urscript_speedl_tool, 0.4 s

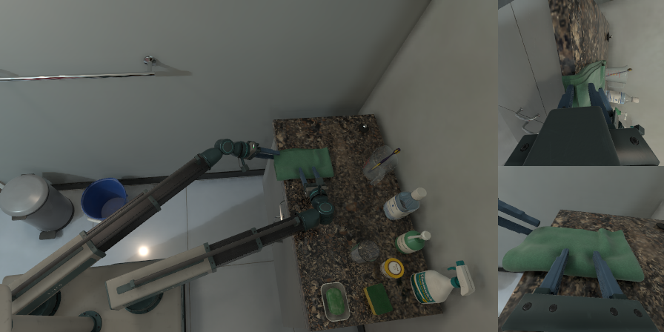R 334 1179 570, -11 39 91, 99 0 12, 47. L 198 1184 639, 90 41 10, 41 -91 5, 28. Camera 2075, 7 90 44, 100 -7 0

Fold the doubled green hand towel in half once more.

speedl(in_tool([0.000, 0.000, 0.000, 0.00, 0.00, 0.00]), a=5) # right
rq_move(104) # right
speedl(in_tool([0.002, 0.001, 0.006, 0.01, 0.00, 0.00]), a=5) # left
rq_move(197) # left
